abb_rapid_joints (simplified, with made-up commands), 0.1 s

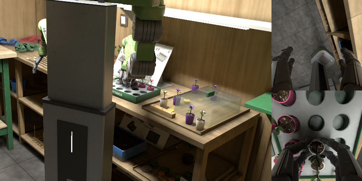R joints -27 12 42 56 123 143 -9, 520 25 889, 0 0 -100, -93 36 0, 22, tips 19 -19 146, 18 19 146, -18 18 146, -18 -19 146. L joints 46 -32 90 58 112 157 -164, 332 461 947, 0 0 -100, 64 -77 0, 126, tips 18 74 147, 18 -74 147, -18 -74 147, -18 74 147. Torso joints 713. Base. Camera -1144 -560 1473, 90 29 -33, 33 -94 8
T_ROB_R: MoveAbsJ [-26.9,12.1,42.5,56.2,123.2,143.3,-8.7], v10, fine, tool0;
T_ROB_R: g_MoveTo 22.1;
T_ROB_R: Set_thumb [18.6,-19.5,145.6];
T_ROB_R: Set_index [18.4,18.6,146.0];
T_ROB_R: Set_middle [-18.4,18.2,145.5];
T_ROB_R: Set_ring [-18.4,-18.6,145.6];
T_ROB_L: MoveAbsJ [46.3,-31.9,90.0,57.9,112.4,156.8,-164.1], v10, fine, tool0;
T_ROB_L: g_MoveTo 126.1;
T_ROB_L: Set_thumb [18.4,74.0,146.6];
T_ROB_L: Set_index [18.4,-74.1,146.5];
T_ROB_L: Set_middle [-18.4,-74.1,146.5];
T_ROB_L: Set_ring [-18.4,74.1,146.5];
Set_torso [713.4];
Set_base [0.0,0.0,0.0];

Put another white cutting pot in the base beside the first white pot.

T_ROB_R: MoveAbsJ [-26.9,12.0,42.5,56.2,123.2,143.3,-8.8], v10, fine, tool0;
T_ROB_R: g_MoveTo 8.1;
T_ROB_R: Set_thumb [18.7,-18.7,145.2];
T_ROB_R: Set_index [18.4,17.3,145.7];
T_ROB_R: Set_middle [-18.4,17.3,145.1];
T_ROB_R: Set_ring [-18.4,-17.3,145.1];
T_ROB_L: MoveAbsJ [46.3,-31.9,90.1,57.9,112.4,156.8,-164.1], v10, fine, tool0;
Set_base [0.1,-0.2,0.0];
